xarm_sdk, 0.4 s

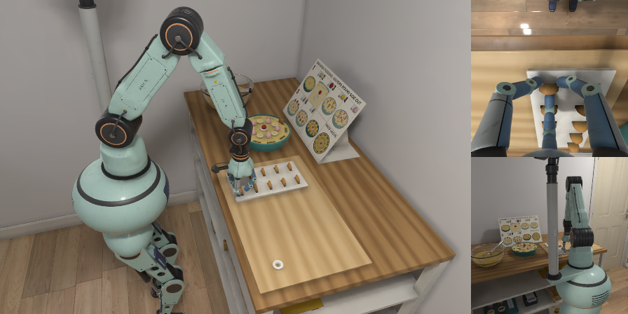R 358 -128 42, 0 0 -100, 50 87 0, 28, tips 0 -22 147, 19 11 147, -19 11 147. Base. Camera 104 -980 921, 21 74 -63, 96 -27 0
arm.set_servo_cartesian([358.1, -128.3, 42.1, 179.9, 0.1, 150.0])
arm.set_gripper_position(165)
arm.move_thumb(0.0, -21.9, 146.9)
arm.move_index(18.7, 11.2, 146.8)
arm.move_middle(-18.9, 10.8, 146.8)
base.move(0.0, 0.0, 0.0)

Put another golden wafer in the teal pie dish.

arm.set_servo_cartesian([357.8, -129.4, 41.9, 179.9, 0.6, 150.0])
arm.set_gripper_position(89)
arm.move_thumb(0.0, -14.7, 147.0)
arm.move_index(13.1, 7.8, 146.8)
arm.move_middle(-13.9, 7.8, 146.8)
base.move(-0.1, -0.2, 0.0)
